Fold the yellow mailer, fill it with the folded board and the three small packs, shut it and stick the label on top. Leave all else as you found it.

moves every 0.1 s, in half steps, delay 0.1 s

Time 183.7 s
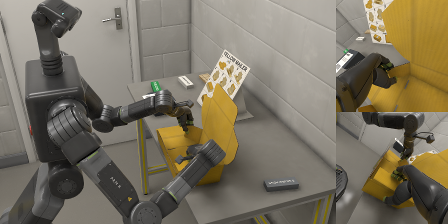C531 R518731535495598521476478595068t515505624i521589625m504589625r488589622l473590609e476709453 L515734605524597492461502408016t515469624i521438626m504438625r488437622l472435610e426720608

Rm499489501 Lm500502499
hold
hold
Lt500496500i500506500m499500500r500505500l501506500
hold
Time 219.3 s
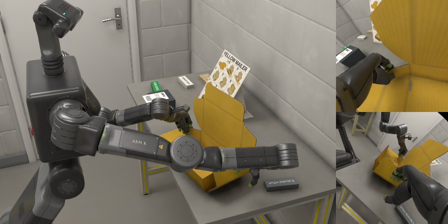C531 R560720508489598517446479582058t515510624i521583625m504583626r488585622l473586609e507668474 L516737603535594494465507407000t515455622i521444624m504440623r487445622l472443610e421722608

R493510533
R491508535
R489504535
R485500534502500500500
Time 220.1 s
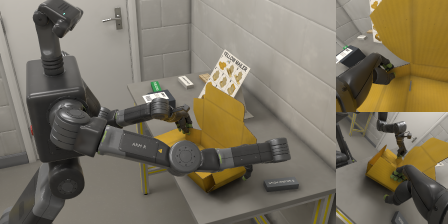C531 R556722520487597519446477581057t515510624i521583625m504583626r488585622l473586609e505675476 L516737603535594494465507407000t515455622i521444624m504440623r487445622l472443610e421722608

R477498530
R477502530504500504500e493516493
R481504530504500504500
R481508528504500504500
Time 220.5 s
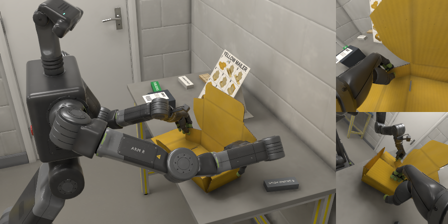C531 R552722526485596522447473580057t515510624i521583625m504582626r488585622l473586609e503679474 L516737603535594494465507407000t515455622i521444624m504440623r487445622l472443610e421722608

R479510530506500501500m499501499
R479512530506500501500m499502499
R479512528504500504500
R482510526504500504500
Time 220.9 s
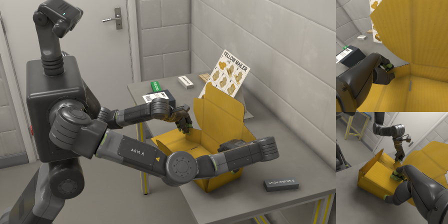C531 R548724532483595526448469579057t515510624i521583625m504583625r488585622l473586609e502683474 L516737603535594494465507407000t515455622i521444624m504440623r487445622l472443610e421722608

R486512521
R489508515504500502500m501501501
R493504509t500501501
hold
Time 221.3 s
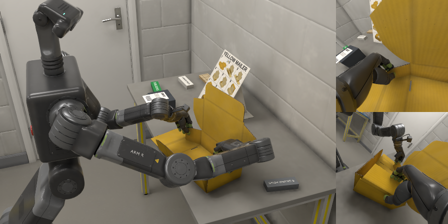C531 R546727536482594528448466579059t515510624i521583625m504584625r488585622l473586609e501685476 L516737603535594494465507407000t515455622i521444624m504440623r487445622l472443610e421722608

Rm500499500
Li499520491m501508497
Rt500503500i500498500r500495500l500495500
Rt500508499i500495500m500498500r500494500l500494500
R496502502t501513499i500493500m500496500
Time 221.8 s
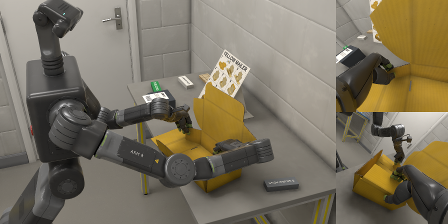C531 R545727537481594529448466578059t515510625i521583625m504585625r488583622l473585609e501685476 L516737603535594494465507407000t515454622i520444624m505440624r487445622l472443610e421722608

R496502502498502498500t500511499
R496504502496502496500i500495500m500496500r500497500l500498500
R494506503494500497500t500505500r500495500l500495500
R494508505494500497500t500503500i500497500
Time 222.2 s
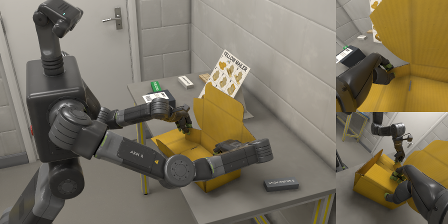C531 R545728537482594528449467579049t515516624i521578625m504582625r488578622l473580609e500686475 L516737603535594494465507407000t514454622i519443624m505440624r487445622l472443610e421722608

R494510503t500502500i500498500
R494512503496502496500t500501500i500499500
Rm500499500
R496512500496500498500t500501500
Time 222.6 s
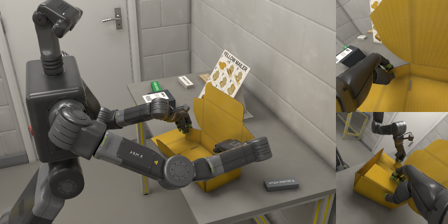C531 R545728537484595526448469580049t515514625i521577625m504580625r488574622l473576609e500686474 L516737603535594494465507407000t514454622i519443624m505441624r487445622l472443610e421722608

hold
Ri501500500
Rt500500499
hold
R496512500
R496514502t500501500
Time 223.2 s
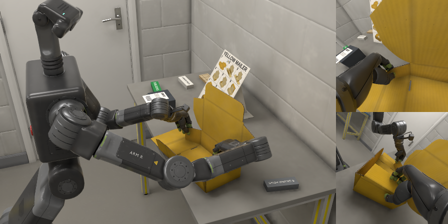C531 R545728537484595526448470580050t515514624i521578625m504581625r488574622l473576609e500686474 L516737603535593494465507407000t514454622i519443624m505441624r487445622l472443610e421722608

hold
hold
R496516500
hold
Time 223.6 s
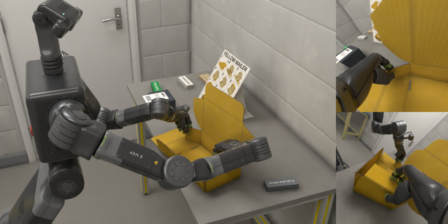C531 R545728537484595526448469580050t515514624i521577625m504580625r488574622l473576609e500686475 L516737603535593494465507407000t514454622i519443624m505441624r487445622l472443610e421722608

R494516503
hold
Ri500500501
hold
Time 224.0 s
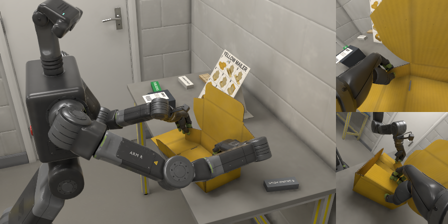C531 R545728537484595526449469580050t515514624i521577625m504580625r488574622l473576609e500686475 L516737603535594494465507407000t514454622i519443624m505441624r487445622l472443610e421722608

hold
hold
R494516503
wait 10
R496518502
hold
hold
hold
hold
Lt504487495i500511496m500504499
Lt501500500i500501500m500501500
Lt500501500i500499500m500499500r500499500l500499500
Lt500501500i500499500m500498500r500498500l500498500
Lt500501500i500498500m500498500r500497500l500497500
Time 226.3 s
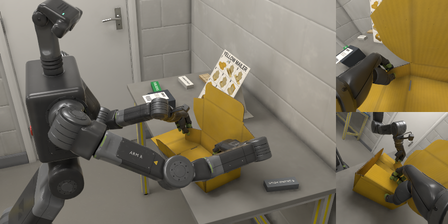C531 R545728537484595526448469580050t515513624i521577625m504580625r488574622l473576609e500686475 L515737603535594494465507407001t514457623i519442625m505439624r487444622l472442610e421722608

Lt500502500i500498500m500497500r500496500l500496500
Lt500515501i500490500m500491501r500489500l500492500
Lt501520501i501486500m500485501r500490500l499486500
Lt501518501i501488500r500487500l500487500
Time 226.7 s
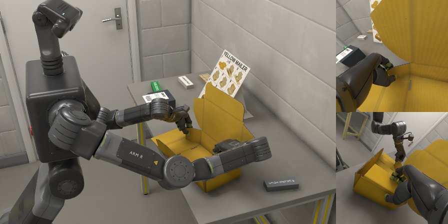C531 R545728537484595526448469580050t515513624i521577625m504580625r488574622l473576609e500686475 L515737603535594494465507407017t514465624i520435625m505432625r487436622l472435610e421722608

Lt500511500i501494500m499495500l501491499
Lt500505500m499501500
hold
hold
hold
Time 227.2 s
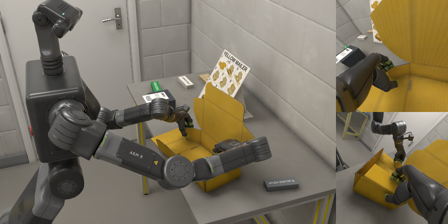C531 R545728537484595526448469580050t515513624i521577625m504580625r488574622l473576609e500686475 L515737603535594494465507407040t515480624i521426625m504425625r487425622l473423609e421722608

hold
Lt500501500
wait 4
L498498502
hold
L498500504
L498500504
hold
hold
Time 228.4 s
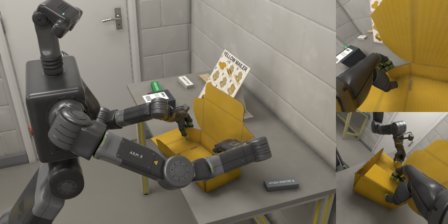C531 R545728537484595526448469580050t515513624i521577625m504580625r488574622l473576609e500686475 L515737603535594494465507407040t515481624i521426625m504425625r487425622l473423609e421722608

L498492502
L494484503
L490474503
L484464505
L484458505
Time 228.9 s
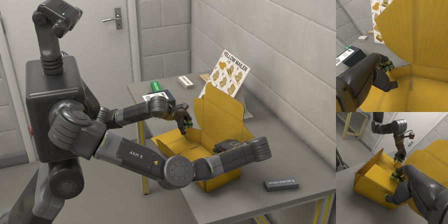C531 R545728537484595526448469580050t515513624i521577625m504580625r488574622l473576609e500686475 L514735603535594494465507407040t515481624i521426625m504425625r487425622l473423609e421722609

L484458505
L488468503e509492509
L492478503
L496488502
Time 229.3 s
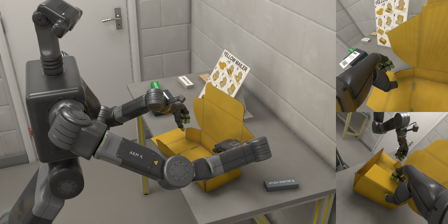C531 R545728537484595526448469580050t515513624i521577625m504580625r488574622l473576609e500686475 L511727604535593494465507407040t515481624i521426625m504425625r487425622l473423609e422721610

hold
hold
hold
L498498498500502502500t500506500i500494500m500494500r500494500l500494500
L495494492500506504500t500512500i500488500m500488500r500488500l500489500
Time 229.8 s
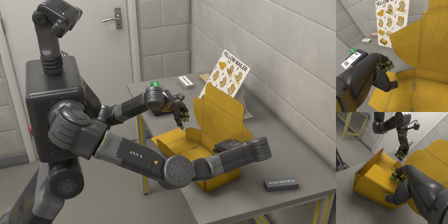C531 R545728537484595526448469580050t515513624i521577625m504580625r488574622l473576609e500686475 L511725604535594494465507407040t515481624i521426625m504425625r487425622l473423609e422721610

L491488485501514506500t500516500i500484500m500484500r500485500l500485499
L486486477501520510500t500517500i500483500m500483500r500483500l500485497
L483484469501526514500t500516500i500486501m500484500r500483500l500487495
L482482462501530514500t500511500
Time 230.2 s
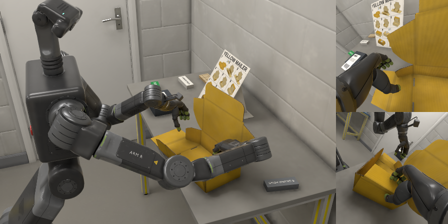C531 R545728537484595526448469580050t515513624i521577625m504580625r488574622l473576609e500686475 L509723601530595492457506410075t515498624i521408625m504408626r487408622l472406607e423720611

L482482458502534516500i500496500r500495499
L484484453504534516500
L485488449504534516500
L487492445502532516500e528488497
